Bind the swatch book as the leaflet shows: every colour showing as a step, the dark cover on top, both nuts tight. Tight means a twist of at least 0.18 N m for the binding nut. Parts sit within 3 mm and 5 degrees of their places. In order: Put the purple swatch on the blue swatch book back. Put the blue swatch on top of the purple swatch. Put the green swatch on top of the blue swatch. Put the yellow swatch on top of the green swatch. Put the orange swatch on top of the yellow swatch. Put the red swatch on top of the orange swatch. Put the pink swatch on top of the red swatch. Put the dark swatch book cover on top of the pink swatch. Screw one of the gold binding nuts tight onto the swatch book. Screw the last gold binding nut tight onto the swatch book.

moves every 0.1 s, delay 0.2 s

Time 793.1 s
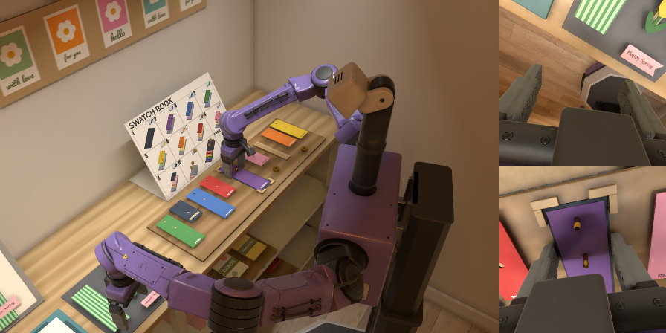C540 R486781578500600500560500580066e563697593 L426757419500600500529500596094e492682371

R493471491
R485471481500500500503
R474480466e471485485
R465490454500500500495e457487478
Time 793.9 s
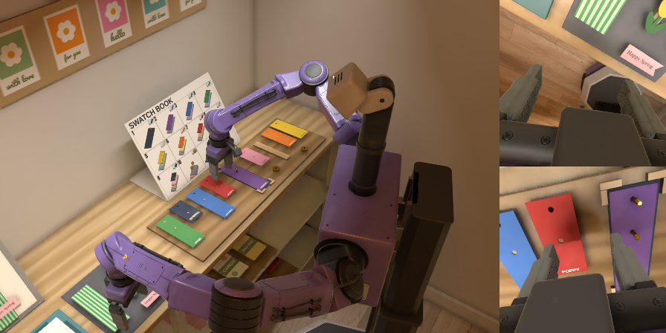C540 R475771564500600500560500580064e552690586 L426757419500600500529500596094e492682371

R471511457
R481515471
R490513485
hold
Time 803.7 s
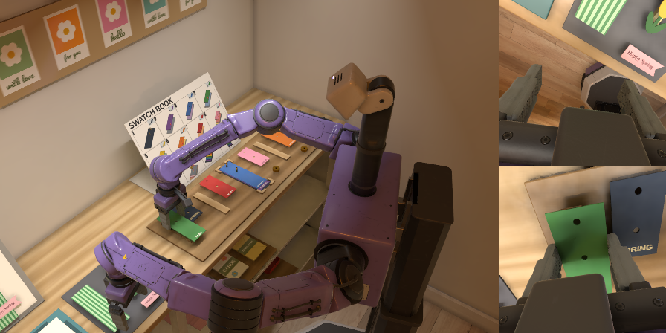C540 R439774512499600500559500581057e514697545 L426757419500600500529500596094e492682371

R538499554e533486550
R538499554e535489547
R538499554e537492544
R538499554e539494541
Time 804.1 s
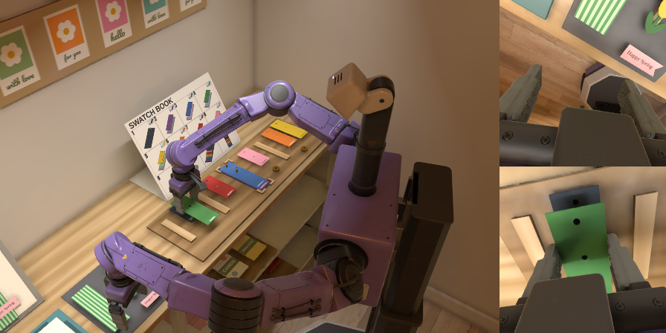C540 R450772527499600500559501581057e523691561 L426757419500600500529500596094e492682371

R538499555e541497539
R538499556e543501537
R538499557e545503534
R538500557e546506531
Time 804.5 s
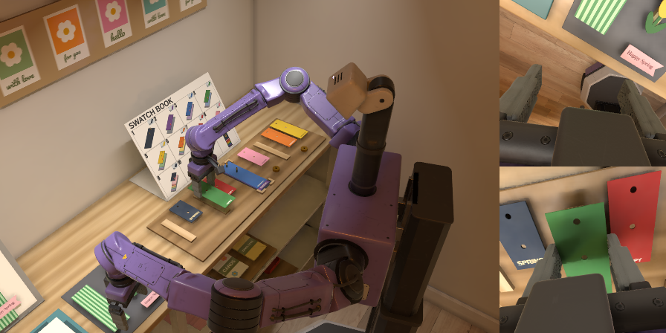C540 R461771543499600500559501581057e537688575 L426757419500600500529500596094e492682371

R537501555e546509528
R535502551e543511524
R532504546e539513520
R524508535
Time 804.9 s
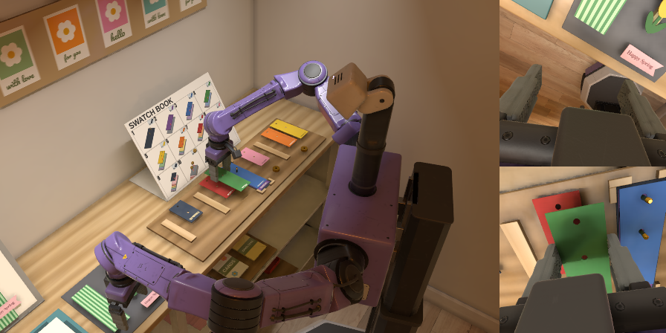C540 R476771564499600499559501581057e553690586 L426757419500600500529500596094e492682371

R517512524
R509510513
R504506506
hold
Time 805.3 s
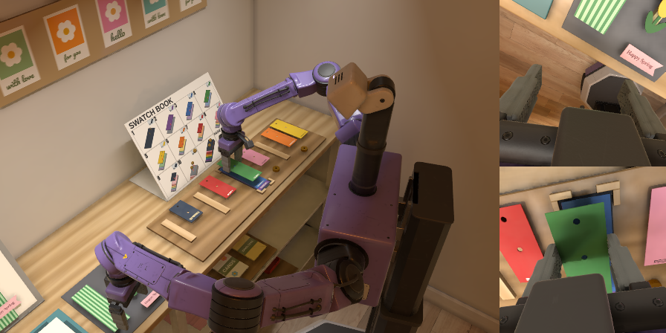C540 R485773577499600499559501581057e564694592 L426757419500600500529500596094e492682371

hold
hold
R501501499
R502502498
R502503498
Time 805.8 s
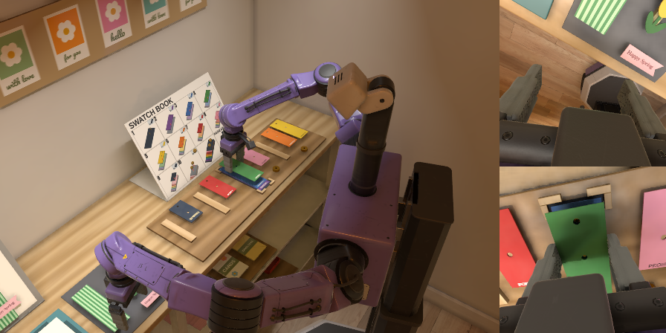C540 R486775578500600500559500581057e565695592 L426757419500600500529500596094e492682371

R501504499
R501506499
R501507500
R501506500
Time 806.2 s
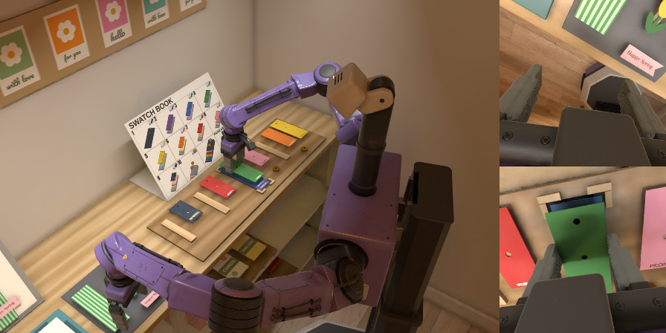C540 R486776578500600500559500581057e565695593 L426757419500600500529500596094e492682371

hold
hold
hold
hold
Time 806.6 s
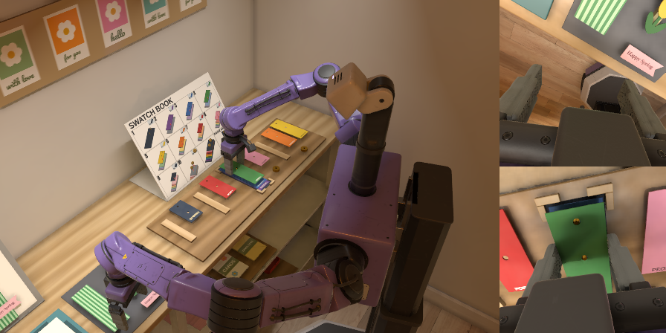C540 R486777578500600500559500581057e564695593 L426757419500600500529500596094e492682371

R500504499
R500508499500501500514
R500508499500501500509
R500504500
R500501500500500500500
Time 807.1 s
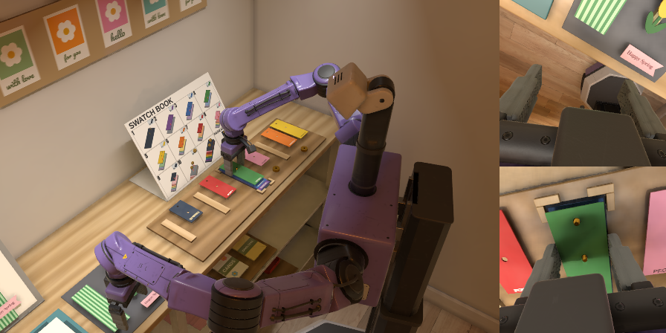C540 R486778578499600500559500581059e564696593 L426757419500600500529500596094e492682371

R500498500
R500489500
R502478502
R509475512e518500504
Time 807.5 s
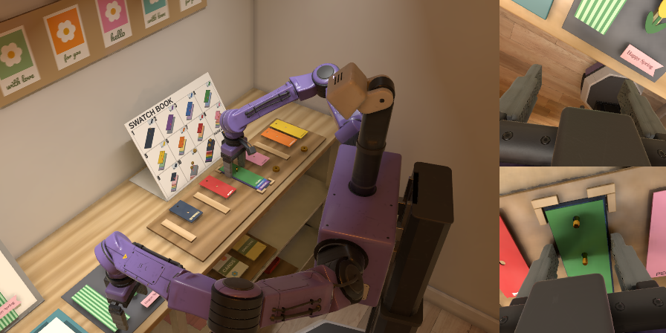C540 R486780578500600500560500580066e564696593 L426757419500600500529500596094e492682371

R518478525500500500497e528507508
R529487540500500500507e539517511
R537493551e546524511
R542499557e549531509
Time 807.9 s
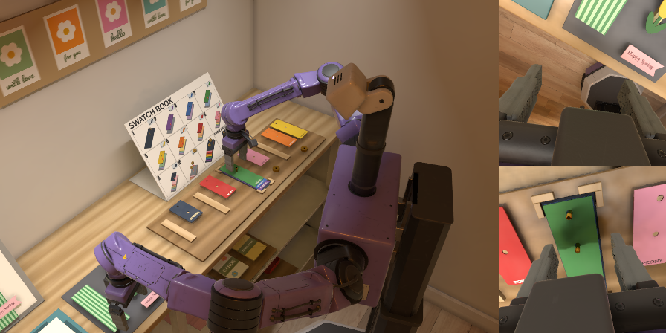C540 R489773581499600500559500580063e569696594 L426757419500600500529500596094e492682371

R544500559e546537506
R543500559
R542499559
R542501559
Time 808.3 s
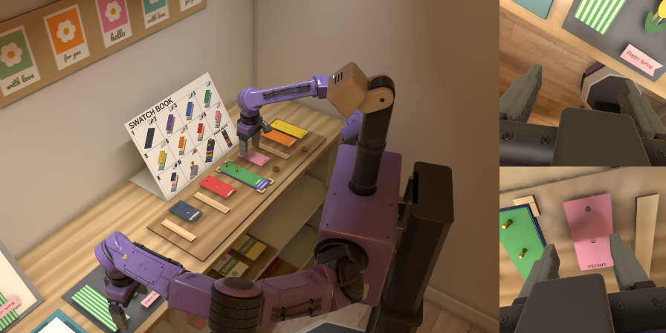C540 R502771599499600500559501580063e585705597 L426757419500600500529500596094e492682371

R542502559
R543501559
R542500560
R542501560
